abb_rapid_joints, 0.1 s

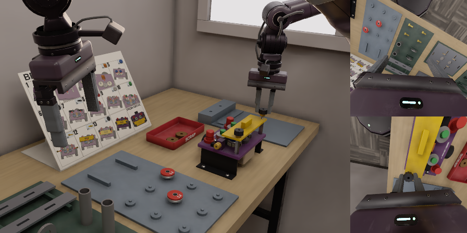R joints 116 67 -133 103 -69 5 -163, 441 -378 148, 0 0 -100, 96 29 0, 25. L joints 133 42 -137 90 -71 38 152, 523 285 304, -4 -14 -99, -36 93 -11, 110. Torso joints 843. Base. Camera 85 652 541, 51 -77 -38, -82 -57 3
T_ROB_R: MoveAbsJ [116.3,66.9,-133.2,103.4,-69.3,5.3,-163.1], vmax, fine, tool0;
T_ROB_R: g_MoveTo 25.4;
T_ROB_L: MoveAbsJ [133.0,42.3,-137.4,89.8,-70.6,37.7,152.0], vmax, fine, tool0;
T_ROB_L: g_MoveTo 110.0;
Set_torso [842.7];
Set_base [0.0,0.0,0.0];

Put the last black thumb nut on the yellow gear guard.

T_ROB_R: MoveAbsJ [115.5,67.0,-133.4,103.3,-68.5,4.9,-163.3], vmax, fine, tool0;
T_ROB_R: g_MoveTo 20.4;
Set_base [-0.1,0.0,0.0];
